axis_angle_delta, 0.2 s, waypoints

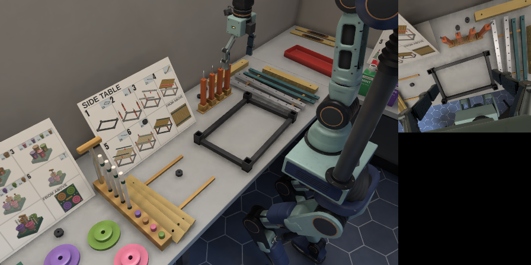R 432 8 278, 0 0 -100, 0 -100 0, 138. Base. Camera -172 908 880, 49 -55 -67, -75 -67 0

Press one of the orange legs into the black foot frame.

position: 0.0 0.0 -0.1
